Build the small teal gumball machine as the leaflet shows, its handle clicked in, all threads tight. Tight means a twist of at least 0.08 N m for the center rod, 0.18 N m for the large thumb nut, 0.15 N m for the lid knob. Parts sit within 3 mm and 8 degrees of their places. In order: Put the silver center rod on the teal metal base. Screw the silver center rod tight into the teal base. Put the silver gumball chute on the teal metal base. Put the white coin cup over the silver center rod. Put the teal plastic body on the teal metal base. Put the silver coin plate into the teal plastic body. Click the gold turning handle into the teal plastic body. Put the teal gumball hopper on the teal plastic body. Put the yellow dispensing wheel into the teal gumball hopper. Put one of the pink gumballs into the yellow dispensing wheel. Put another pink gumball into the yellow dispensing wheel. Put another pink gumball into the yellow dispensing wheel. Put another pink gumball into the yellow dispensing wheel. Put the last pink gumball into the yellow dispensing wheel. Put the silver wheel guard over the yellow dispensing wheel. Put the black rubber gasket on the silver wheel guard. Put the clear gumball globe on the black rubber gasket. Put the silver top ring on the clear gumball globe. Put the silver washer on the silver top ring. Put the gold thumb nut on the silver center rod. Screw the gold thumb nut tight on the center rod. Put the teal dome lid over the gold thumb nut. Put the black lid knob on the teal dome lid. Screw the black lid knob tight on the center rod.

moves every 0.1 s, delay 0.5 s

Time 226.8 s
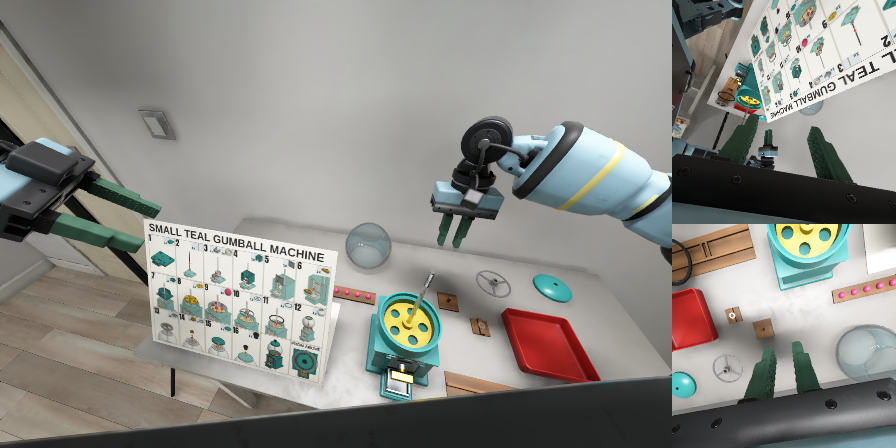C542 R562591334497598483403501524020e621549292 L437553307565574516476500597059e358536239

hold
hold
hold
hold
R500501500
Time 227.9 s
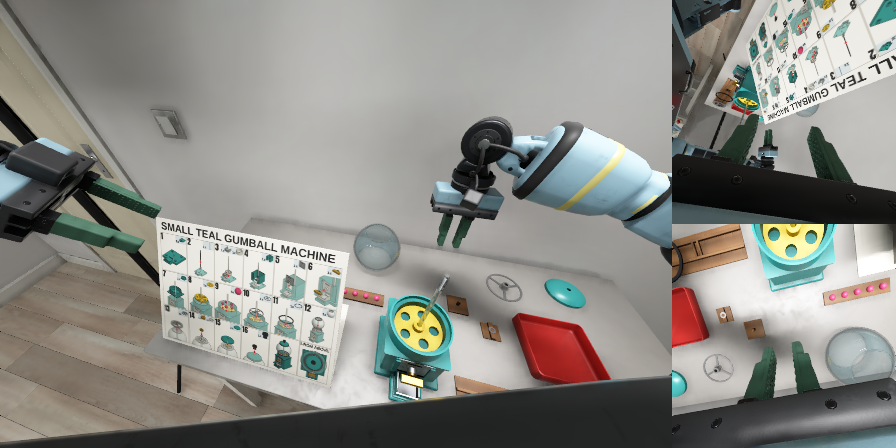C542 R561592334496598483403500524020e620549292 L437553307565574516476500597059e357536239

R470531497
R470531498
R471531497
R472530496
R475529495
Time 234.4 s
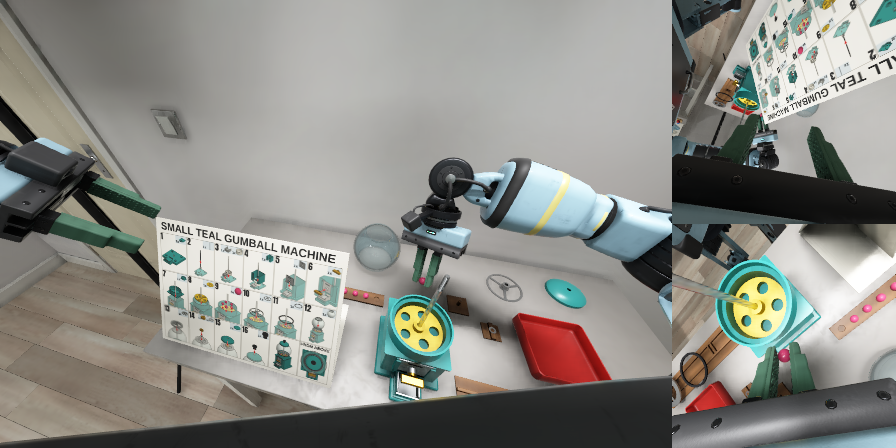C542 R546602316487589457432523569014e617556295 L437553307565574516476500597059e357536239

R503496490491514497500
R502497490492515497500
R501497491492515498500
R502497491492514498500
R502497491492514498500
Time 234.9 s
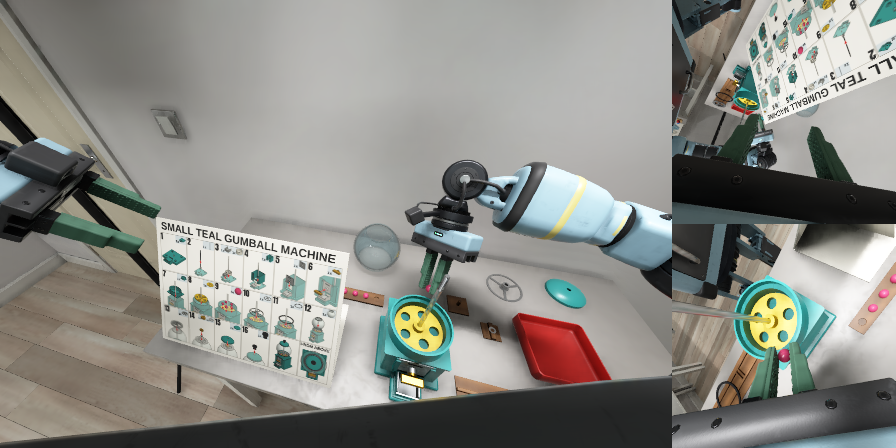C542 R548600311477583449454537581014e622557290 L437553307565574516476500597059e358536239

R502496491492515498500
R501496491492515498500
R502497491492514498500
R502498491492514498500
R502497491492514498500
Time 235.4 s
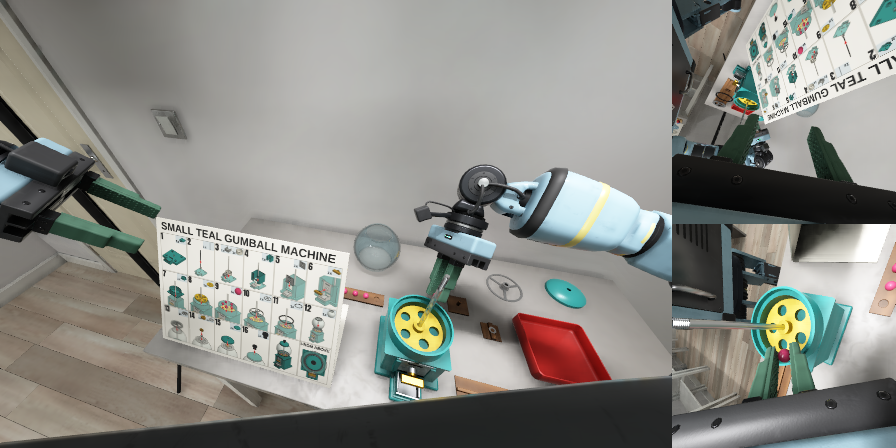C542 R549598306466576445479551583014e627557285 L437553307565574516476500597059e357536239

R502497491492514498500e511494485
R502496492492515498500
R502496492492515498500
R502497492492515498500
R502497491492514498500
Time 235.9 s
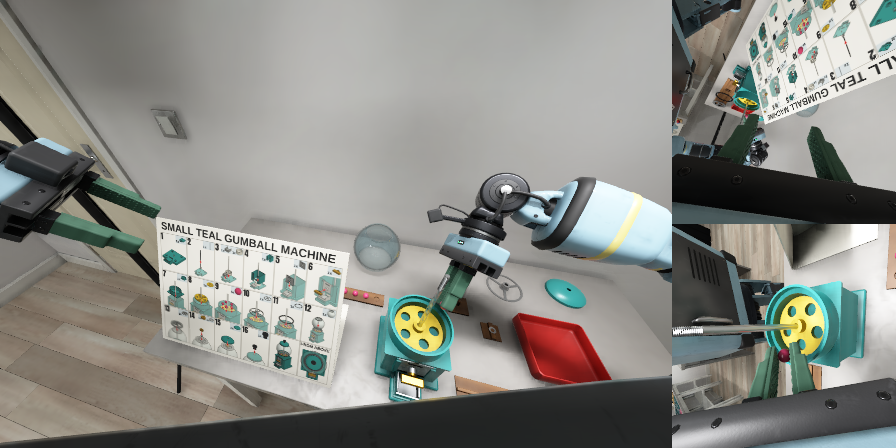C542 R550597301454569445504564577014e632556278 L437553307565574516476500597059e357536239

R502497492492514497500
R501497493492514497500
R500499493492513498500
R498502494493513499500
R493505495494511499500
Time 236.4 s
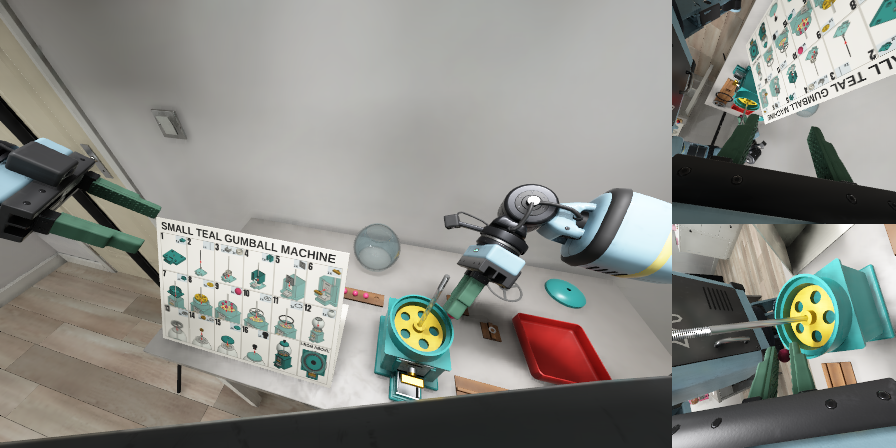C542 R551595296441563450527574562014e638554268 L437553307565574516476500597059e357536239

R490508497495510498500
R487511499496508498500
R485513499496507499500
R485513499496506499500
R487511500497506499500
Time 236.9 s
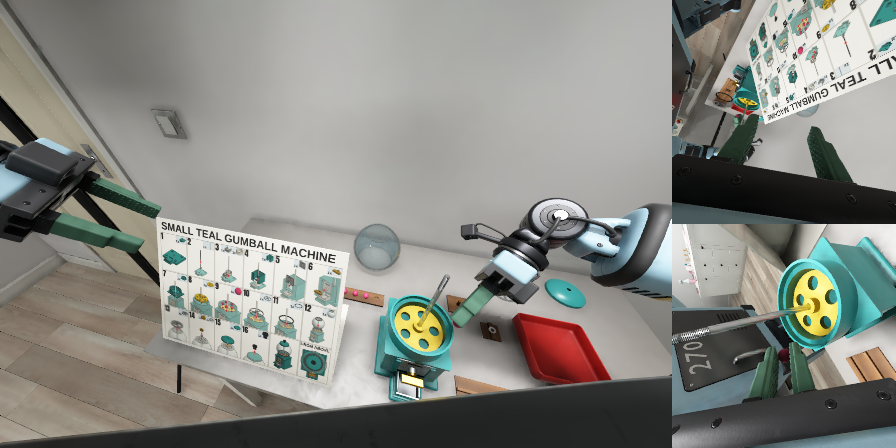C542 R550595292432559457543580541014e642553261 L437553307565574516476500597059e357536239

R491508500
R495505500499503500500
R498502500
hold
R500500500
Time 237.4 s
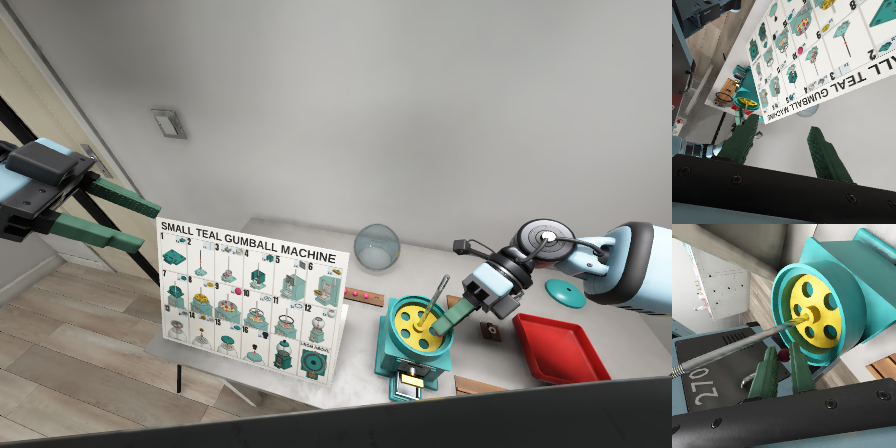C542 R543601291428558462550582528014e640556263 L437553307565574516476500597059e358536239

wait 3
R501501500
R502502501
R503503501
R503503501
R503504502
R503505502
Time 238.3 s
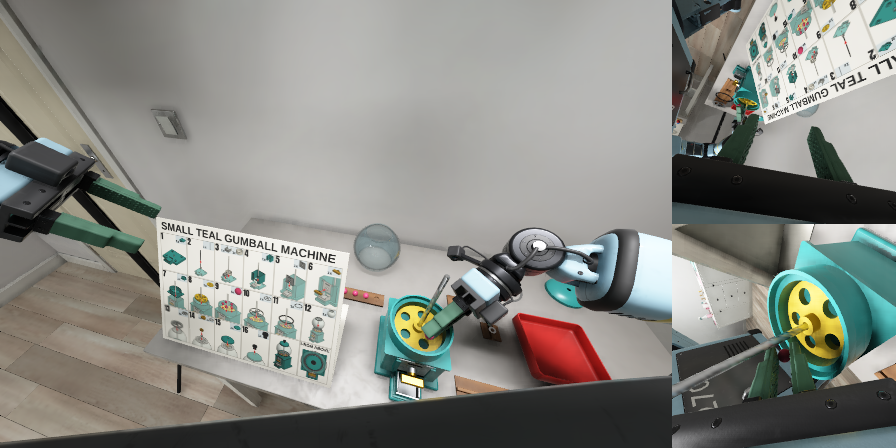C542 R541603291426557464551582525014e640556263 L437553307565574516476500597059e357536239

R502504501
R501503500
R500502500
hold
R500500500500500500514
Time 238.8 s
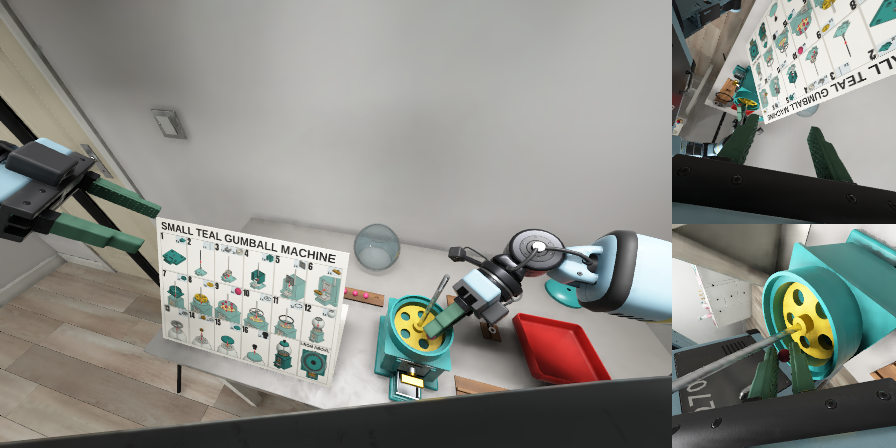C542 R542605292426557464551582525014e640557263 L437553307565574516476500597059e357536239

R500500500500500500505
hold
hold
hold
hold
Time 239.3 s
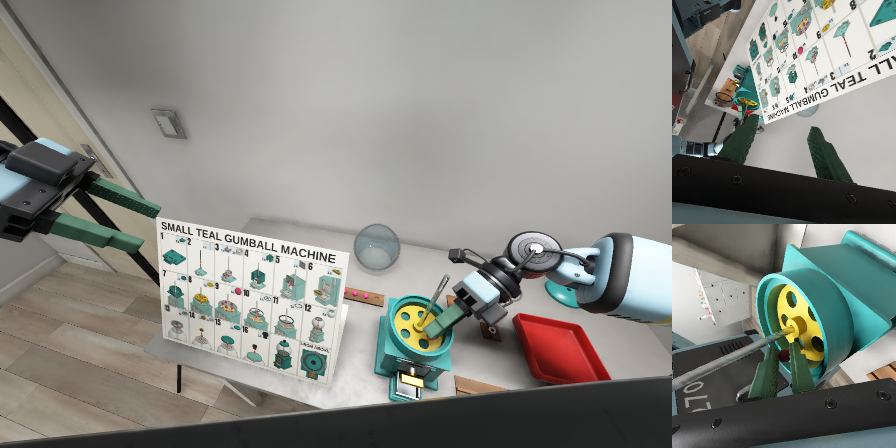C542 R543606292426557464551582525014e640557263 L437553307565574516476500597059e357536239

hold
hold
hold
hold
hold
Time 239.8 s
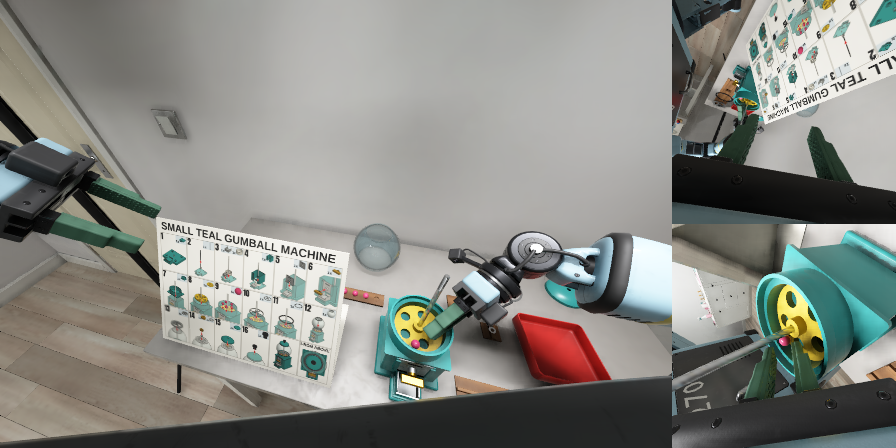C542 R543606292426557464551582525019e640557263 L437553307565574516476500597059e357536239

hold
hold
hold
hold
hold
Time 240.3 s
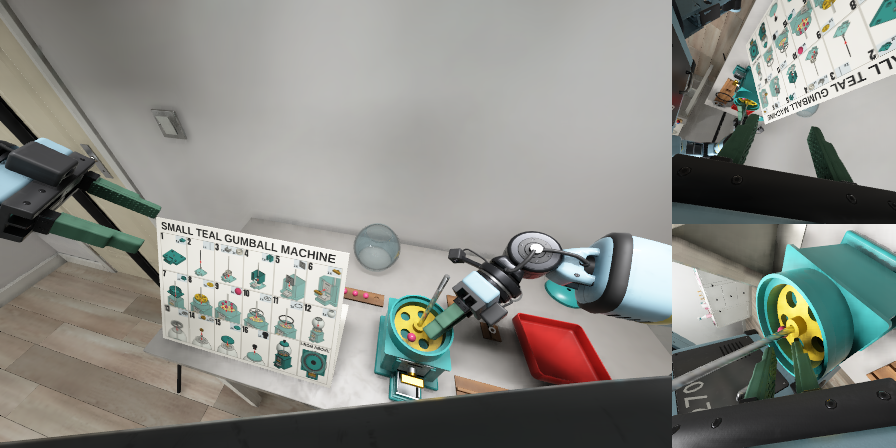C542 R543606292426557464551582525019e640557263 L437553307565574516476500597059e357536239

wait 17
R500498500
R501495500
R504491499
R508488499
R514484500
R518481500
R522480500
R522480500500499500500
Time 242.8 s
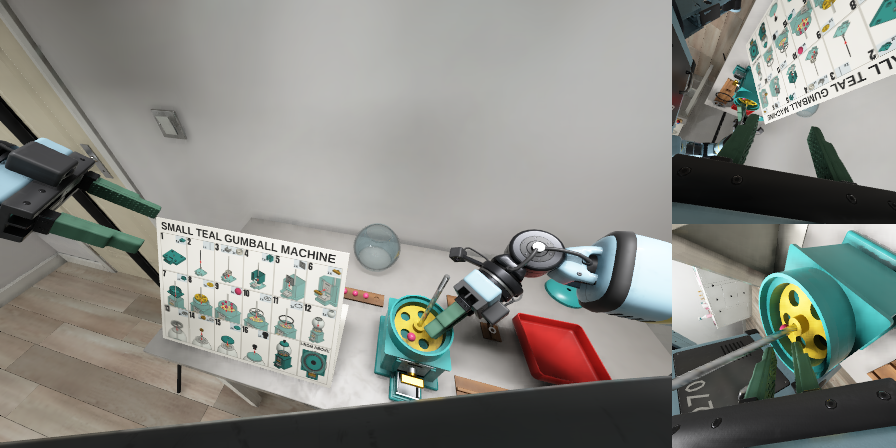C542 R544604292426557464551582525019e641556262 L437553307565574516476500597059e358536239

R518483503501497500500
R512487505502495501500
R503493508504492501500
R496498511506489501500
R489502514507487502500
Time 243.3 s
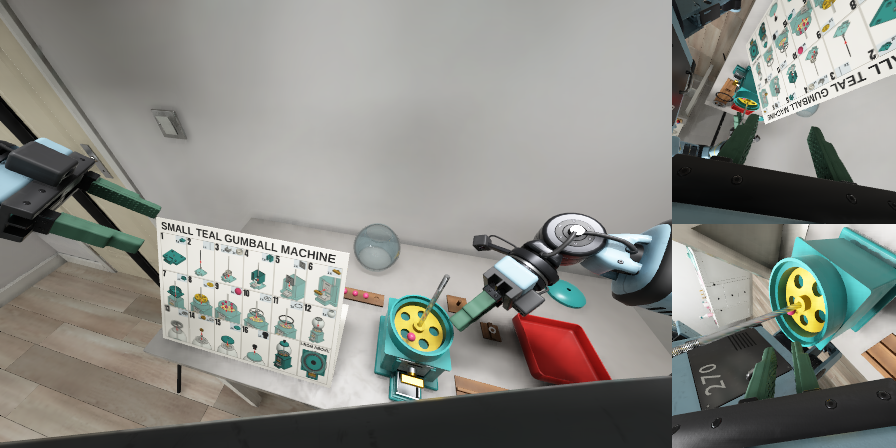C542 R555593292427557464551582526019e644552254 L437553307565574516476500597059e357536239

R485504516507486503500e486504533
R483506516508486502500
R483506516508486502500
R484507515508486502500
R484506516508485502500
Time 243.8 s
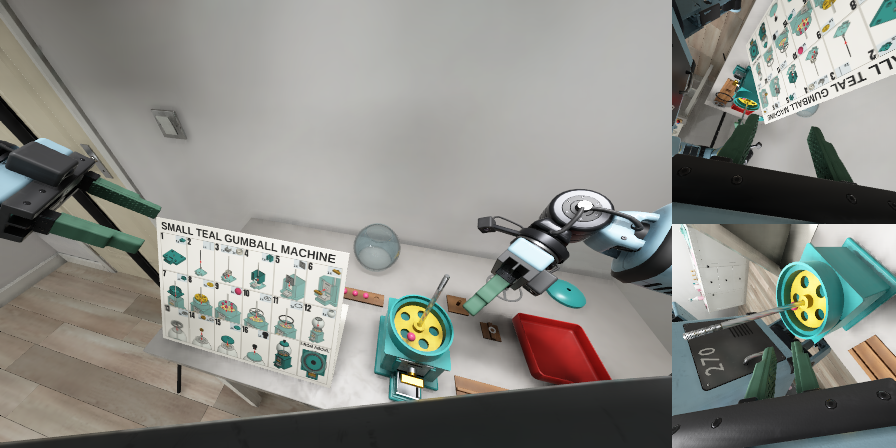C542 R553591298432559456542580543019e641553262 L437553307565574516476500597059e357536239

R484505516508486502500
R484505516508486503500
R485506516508486503500
R485506517508486502500
R484506517508486502500
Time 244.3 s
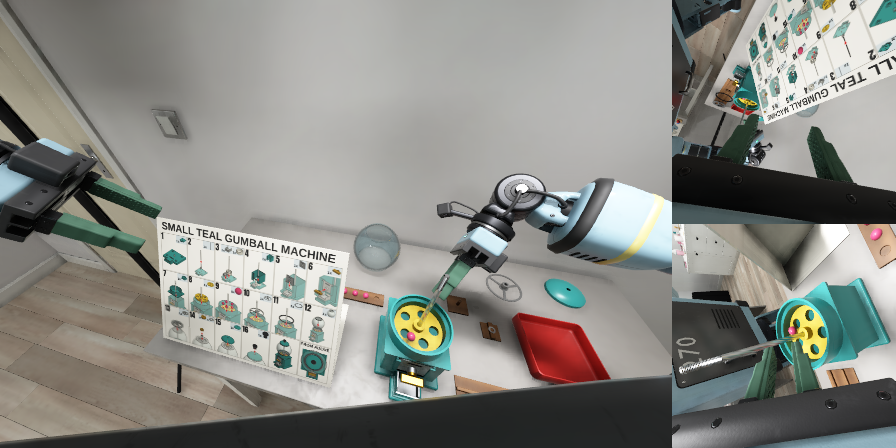C542 R544594307444564448524573564019e631556279 L437553307565574516476500597059e357536239

R484506517509486502500
R484506516509486502500
R484505516508485502500
R485506517508485502500e473497519
R485507517508486502500
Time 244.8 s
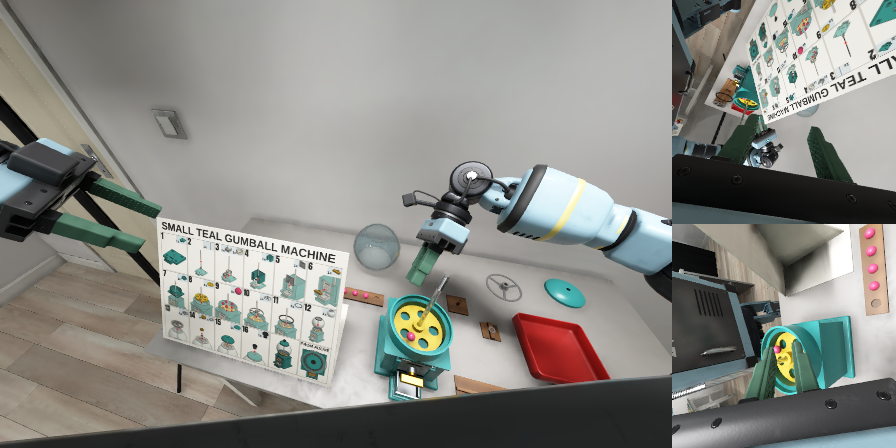C542 R537597315454569444503564577019e618558293 L437553307565574516476500597059e357536239

R487508514508486502500
R489509512509485502500
R493512508508486502500
R495514505508486503500
R497516503508486503500
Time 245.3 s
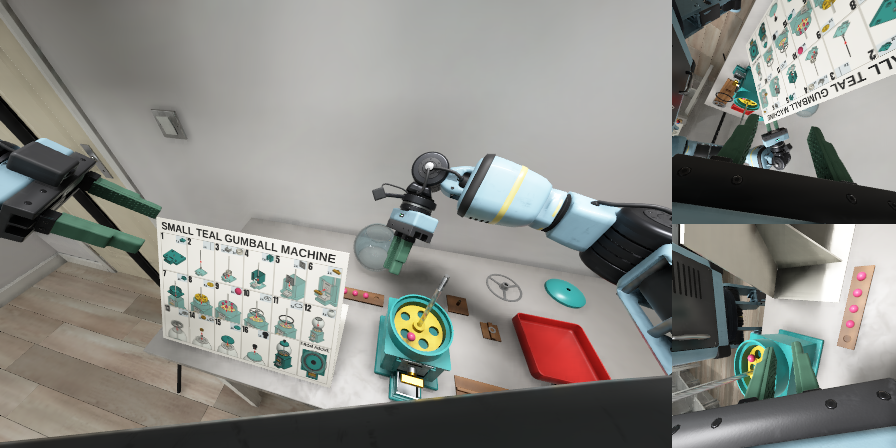C542 R528600324466576444479551583019e604558303 L437553307565574516476500597059e358536239

R498516502508485502500
R498516501508486502500
R498516501508486502500
R499517501508486502500
R499517501508485503500
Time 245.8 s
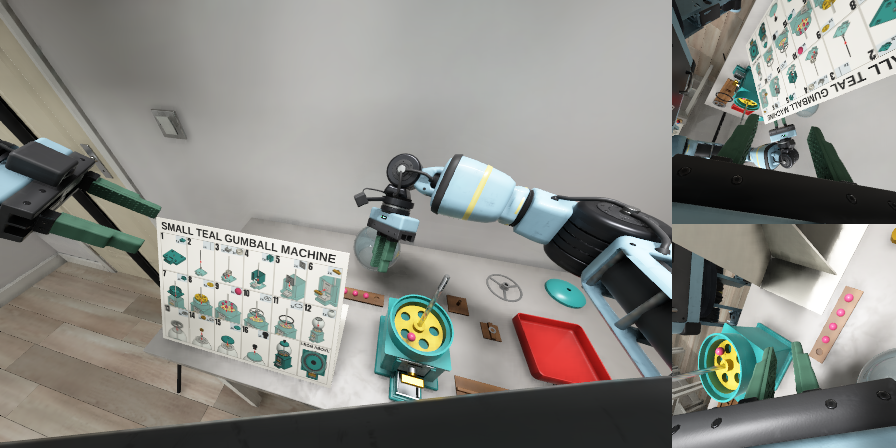C542 R525607329477583449454537580019e596560307 L437553307565574516476500597059e357536239

R498516501508485503500
R498516501508486502500
R498516501508486502500
R498516501508486502500
R498516501508486502500
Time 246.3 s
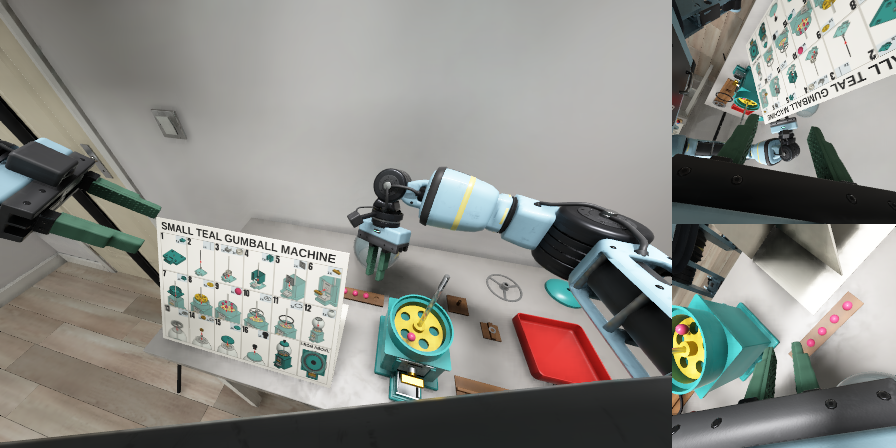C542 R524616329487589457431523569019e593562307 L437553307565574516476500597059e358536239

R498516501508485503500
R498516502508485503500
R498516502508487502500
R498515501507488502500
R499514501506489502500
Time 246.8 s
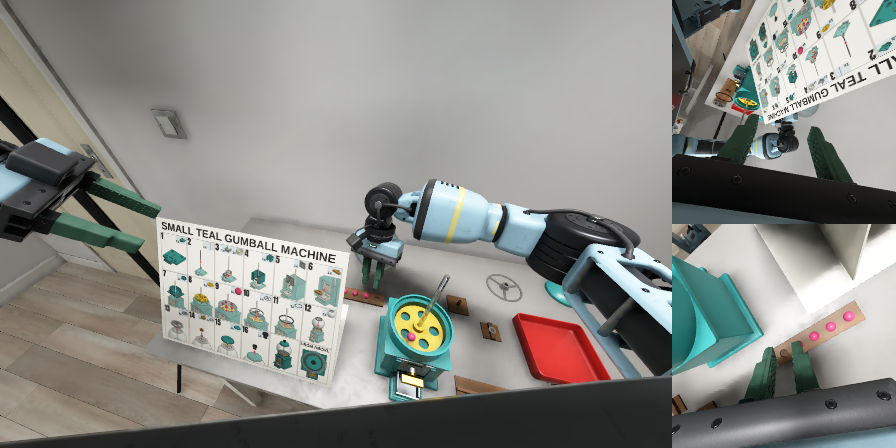C542 R523625330494595468414511550019e592565307 L437553307565574516476500597059e357536239

R499513501505493501500
R499511501503496501500
R499507500
R500504501500499500500
R500502500
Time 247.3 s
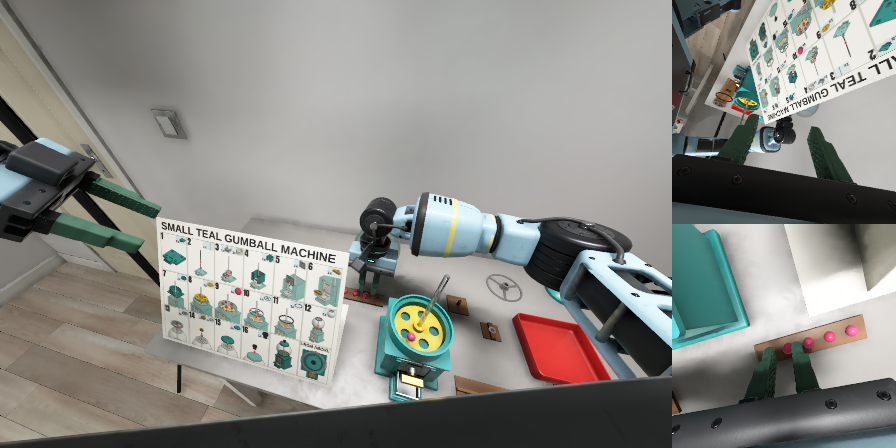C542 R522633331496598480404501528019e592568307 L437553307565574516476500597059e358536239

R500501500
hold
hold
R500501500
R500502500
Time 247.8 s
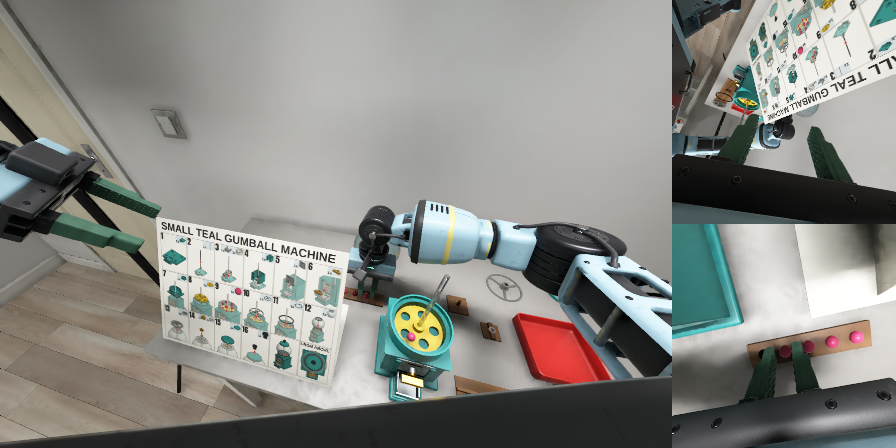C542 R521637331496598483403500523019e592570306 L437553307565574516476500597059e358536239

R500503500
R500504500
R500506501
R500507501
R501506500
R501505500
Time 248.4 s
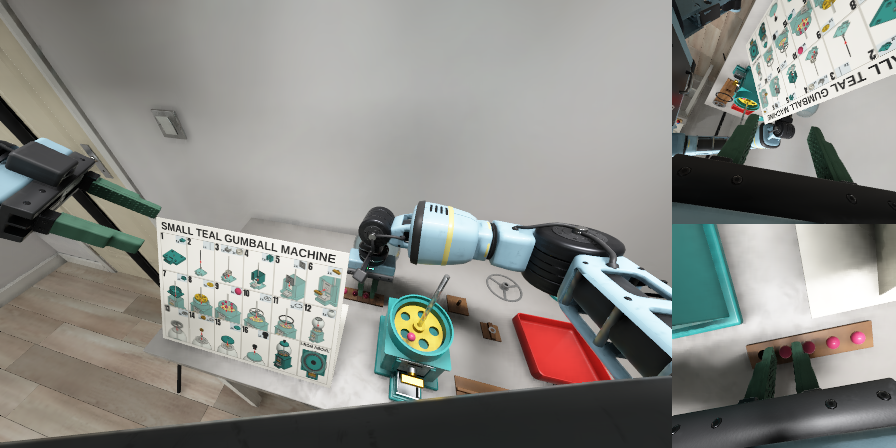C542 R521638331496598483403500523019e592570306 L437553307565574516476500597059e357536239

R500503500
R499502500
hold
hold
R500500500501500500489
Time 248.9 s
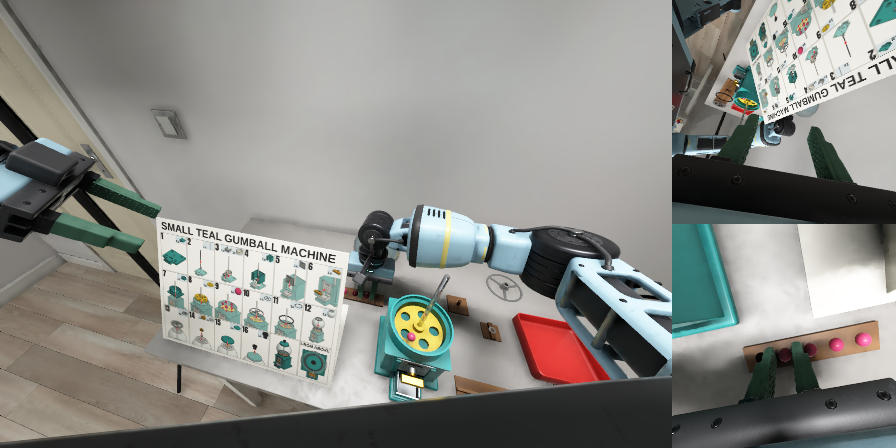C542 R522641331496598483403500524019e591571306 L437553307565574516476500597059e358536239

hold
hold
hold
hold
R501500500500500500504
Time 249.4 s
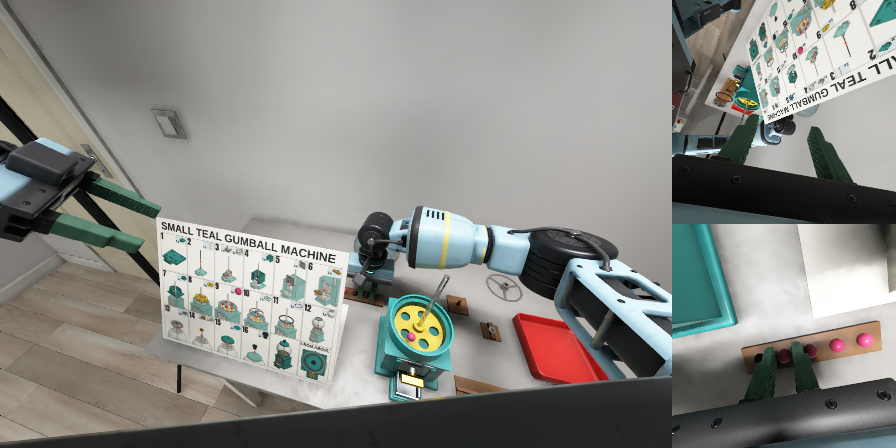C542 R521641331496598483403500523015e591572306 L437553307565574516476500597059e357536239

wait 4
R500499500
R500496500
R500492500
R500489500e501491502
R501485500499502500500
R503481499498504500500
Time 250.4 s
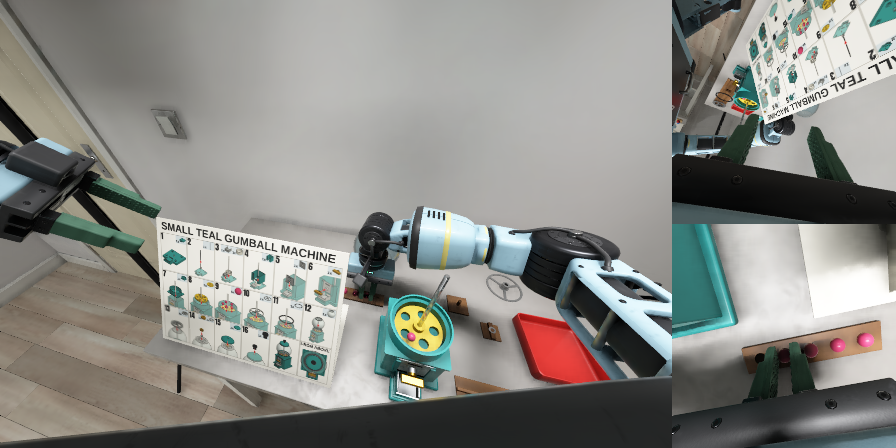C542 R522641331496599483403500523014e591572306 L437553307565574516476500597059e358536239

R506479498498506500500
R509477497497508500500
R512474496496511500500
R515473496496514500500
R515472496496515501500
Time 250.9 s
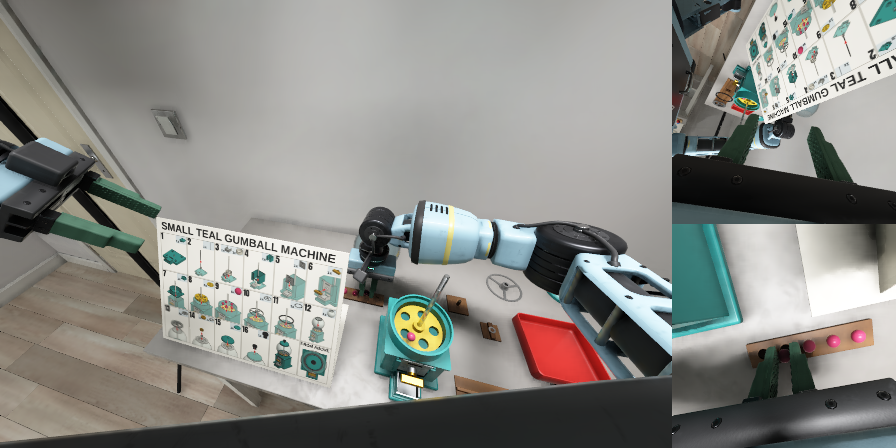C542 R522636331496598483403500526014e593568307 L437553307565574516476500597059e358536239

R514472496495515501500
R514471496495515500500
R514472495495514500500
R514475493496515500500
R514479491496515500500
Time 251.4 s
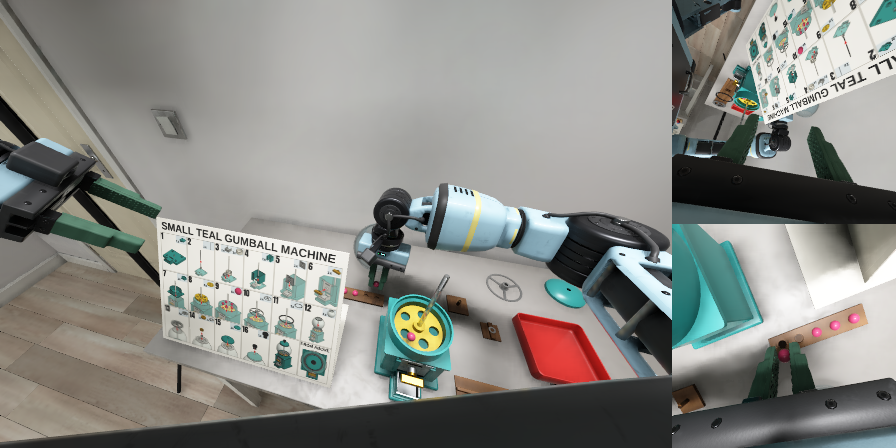C542 R528622329491597478410502545014e602562304 L437553307565574516476500597059e358536239

R513484488495515500500
R512489485495515500500
R511492482495516501500
R511494480495515501500
R511496479495515500500
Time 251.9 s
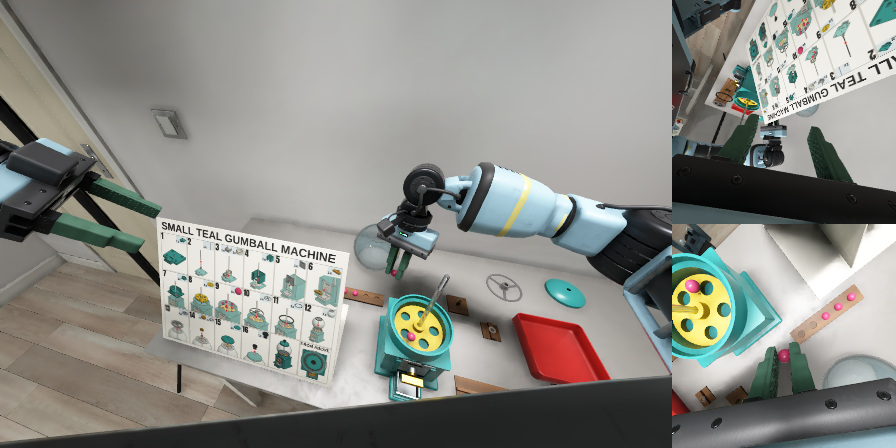C542 R536607326484595475427506568014e612556299 L437553307565574516476500597059e358536239

R511496479495516500500e520495481
R511496480495516501500
R510496480495515501500
R510497480496515500500
R509498479496515500500
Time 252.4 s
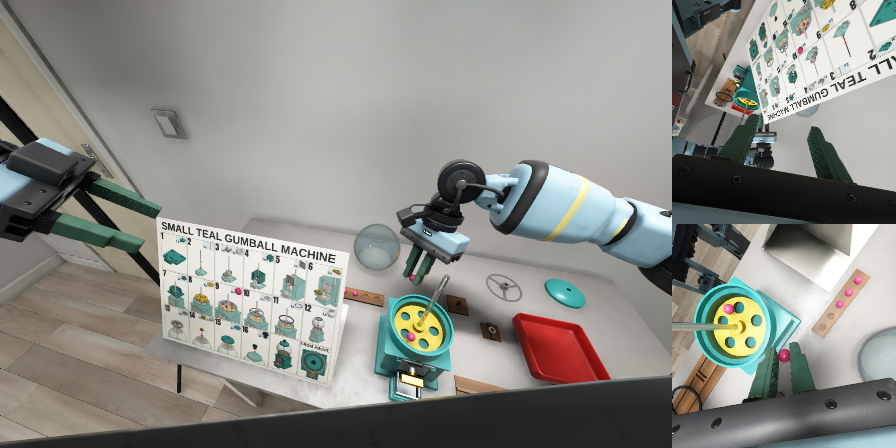C542 R542602317475593472449512585014e622555290 L437553307565574516476500597059e357536239

R505500480496514500500
R501502483496512501500
R499505486496510501500
R497506488497508500500
R496505491499505500500
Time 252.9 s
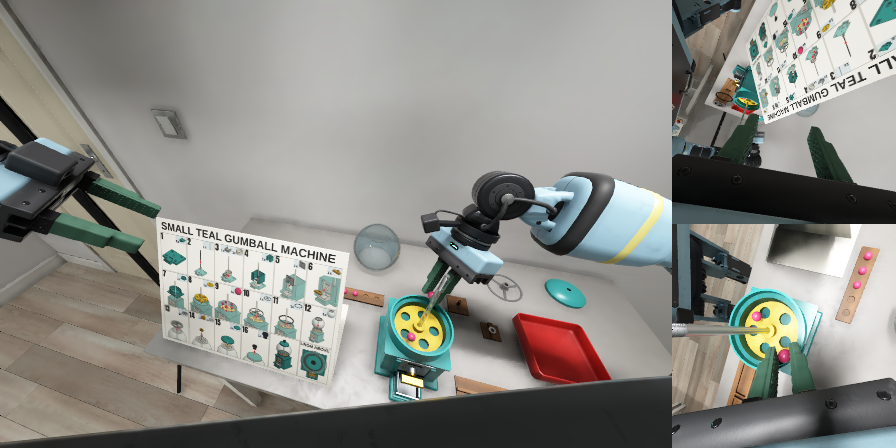C542 R548600306466590474477519595014e633553278 L437553307565574516476500597059e357536239

R497504495499503500500
R499502498
hold
hold
R500501500
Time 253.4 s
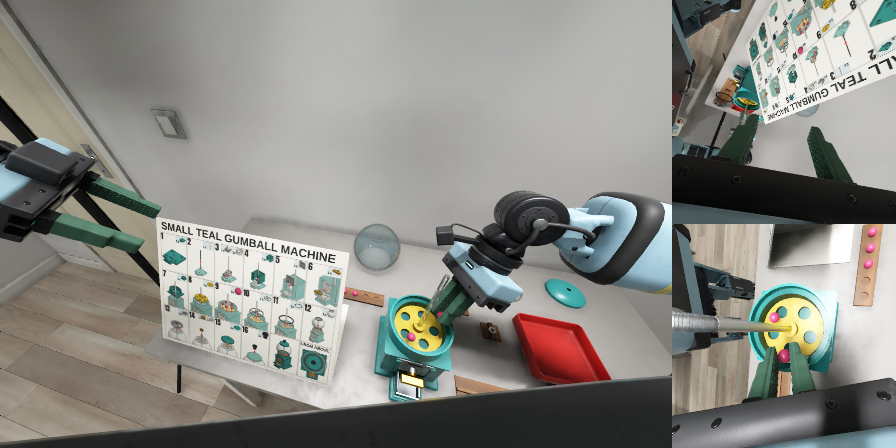C542 R548602297460588475496525597014e636554272 L437553307565574516476500597059e357536239

R500502500
R500504500
R500505500
R501506500
R501506500
R500507500
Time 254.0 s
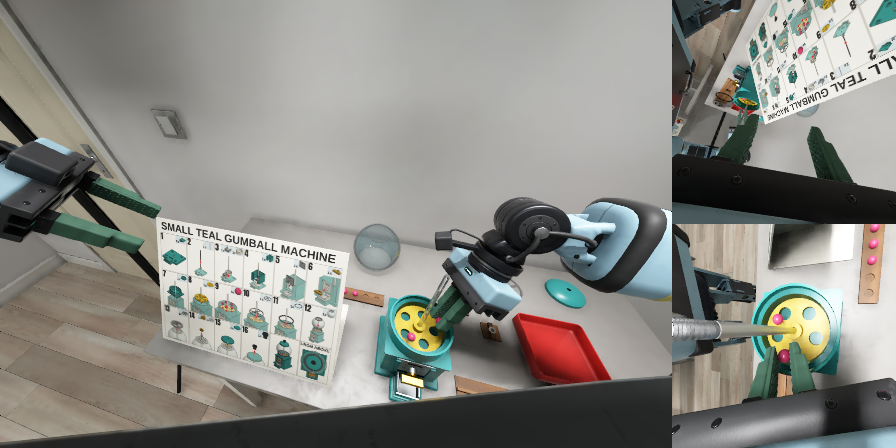C542 R547603296460588475497526597014e636554272 L437553307565574516476500597059e357536239

R500507500
R501506500
R501506500
R500506500
R500505500
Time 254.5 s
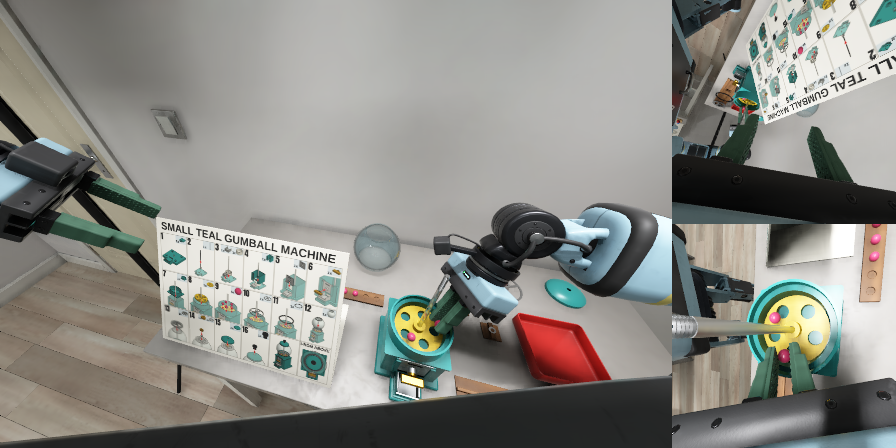C542 R548606296460588475497526596014e636555271 L437553307565574516476500597059e357536239

R500503501
hold
R500501500
R500501500500500500515
R500500500500500500505
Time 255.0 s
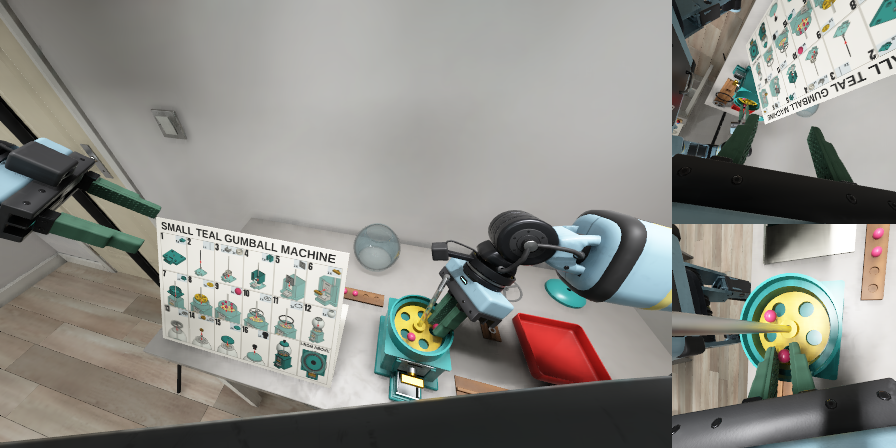C542 R548609296460588475497526596014e636556271 L437553307565574516476500597059e357536239

hold
hold
hold
hold
hold
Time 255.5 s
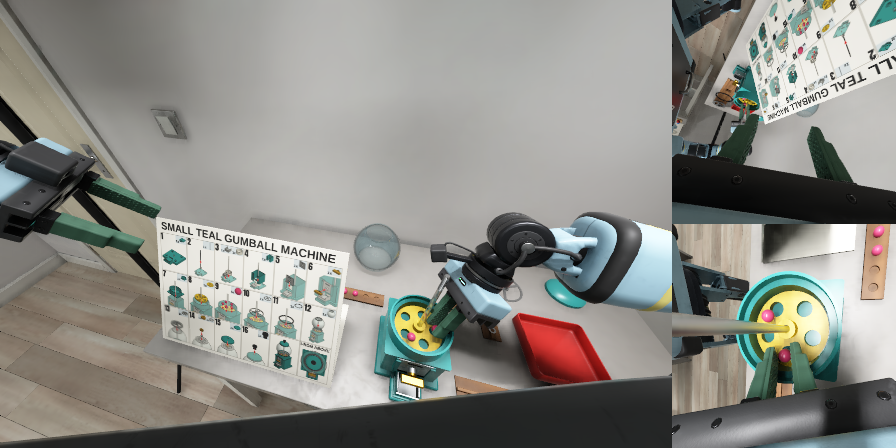C542 R548610296460588475497526597023e636557271 L437553307565574516476500597059e357536239

R500498500
R500496500
R500492500
R500489500
R501485503501499500500
R502482506501497500500
R504480510501494500500e497491506
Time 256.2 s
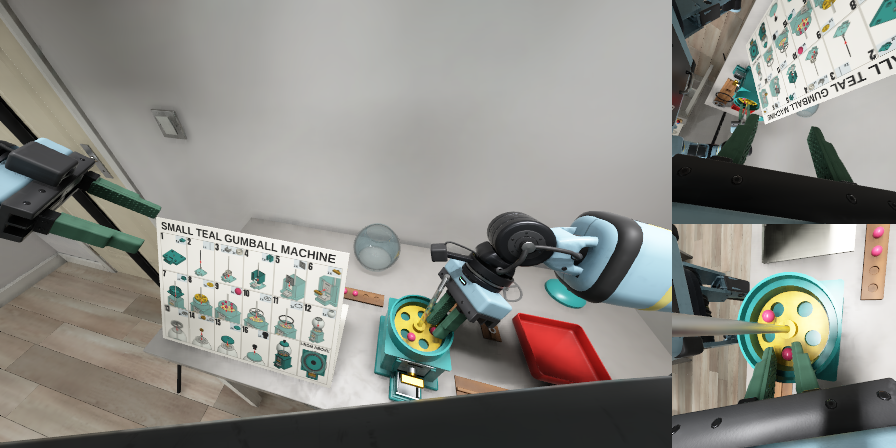C542 R548609296460588475497526597019e636556271 L437553307565574516476500597059e357536239

R504480514502491500500
R501484517503488500500
R497490519503486501500
R492497521504485501500
R487505521504485500500
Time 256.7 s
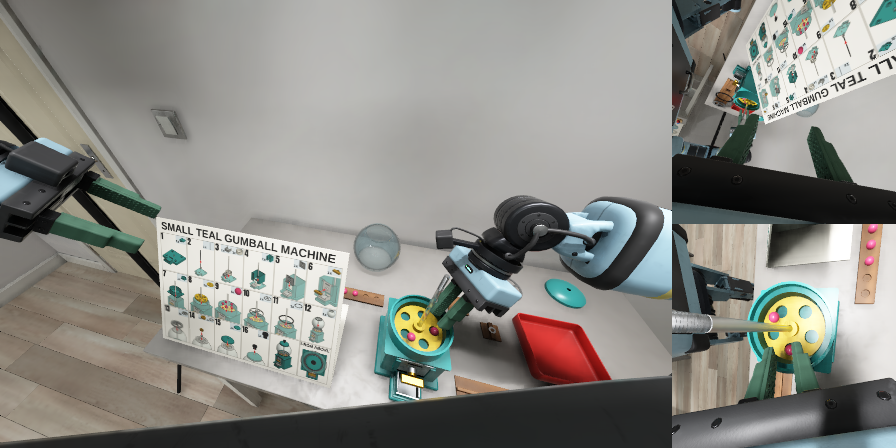C542 R549600299461589475493525597019e636553273 L437553307565574516476500597059e357536239

R482512520504484500500
R479516519504484500500
R478517519505484500500
R478516520505484500500
R478516520504484500500e471504523
